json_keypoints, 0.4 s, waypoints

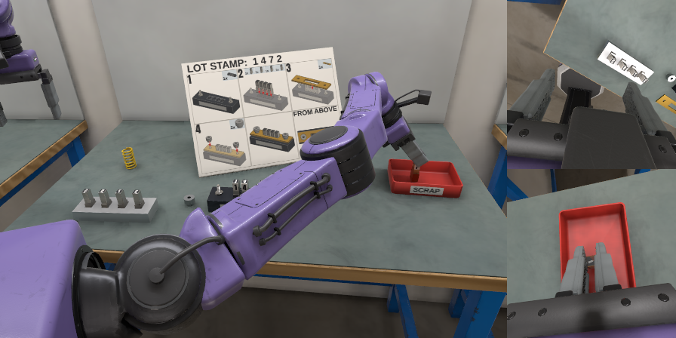R 401 -833 71, -25 -59 -77, -92 39 0, 14. L 557 -6 249, 0 0 -100, 0 -100 0, 94. Camera -242 -290 519, 84 -19 -52, -25 -97 -5
{"right": {"points": [431.4, -762.5, 163.5, 417.0, -840.0, 71.4, 385.6, -826.7, 71.4]}, "left": {"points": [556.7, -6.3, 368.9, 556.6, -63.3, 248.9, 556.7, 50.7, 248.9]}}

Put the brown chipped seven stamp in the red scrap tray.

{"right": {"points": [432.3, -762.4, 159.2, 411.5, -837.3, 67.2, 393.1, -829.5, 67.2]}, "left": {"points": [556.6, -5.8, 369.0, 556.6, -62.8, 249.0, 556.7, 51.2, 249.0]}}
